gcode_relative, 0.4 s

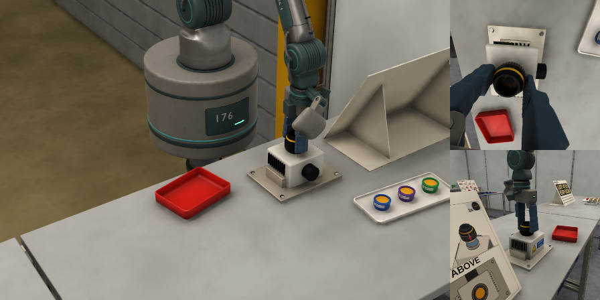R 510 5 110, 0 0 -100, 99 -17 0, 55. Base. Camera 1738 -910 1082, -73 42 -54, 50 86 -1

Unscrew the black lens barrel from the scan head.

G91 G1 X0.2 Y7.6 Z0.0 A0.2 B0.1 C15.7 S44.8
